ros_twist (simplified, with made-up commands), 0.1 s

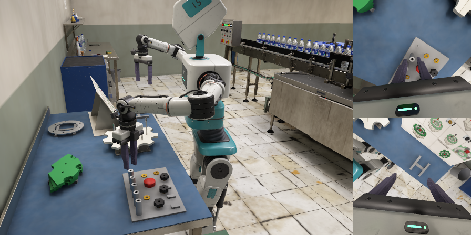R 360 -380 259, 0 0 -100, 66 -75 0, 108. L 412 379 99, 0 0 -100, -63 -77 0, 34. Base. Camera 324 1375 699, -9 -92 -37, -100 10 1

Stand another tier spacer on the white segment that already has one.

right_twist: {linear: {x: 0.000, y: 0.000, z: 0.000}, angular: {x: 0.00, y: 0.00, z: 0.00}}
right_gripper: {position: 0.108}
left_twist: {linear: {x: -0.001, y: 0.001, z: -0.092}, angular: {x: 0.00, y: 0.00, z: 0.00}}
left_gripper: {position: 0.034}
cmd_vel: {linear: {x: 0.000, y: 0.000}, angular: {z: 0.00}}
